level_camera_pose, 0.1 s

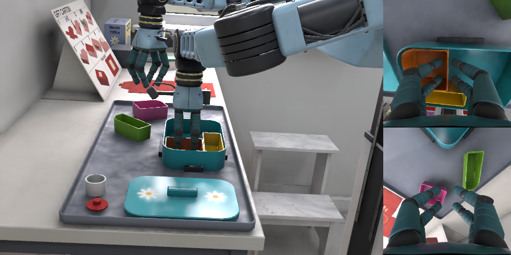R -96 295 1095, -3 100 -3, -70 -4 -71, 22, tips 19 -19 130, 19 19 131, -19 19 131, -19 -19 131. L 11 387 913, 1 100 -9, -3 9 100, 15, tips 19 16 131, 19 -16 131, -19 -16 131, -19 16 131. Base. Camera 422, 2 36 93, 100 -6 0
R476574524497600497430496429022t500500500i500500500m500500500r500500500 L503597478501600491497509600015t500500500i500500500m500500500r500500500 B500500500

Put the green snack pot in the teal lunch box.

R476574523498600497431496428022 L503592478501600491497509600016r500501500
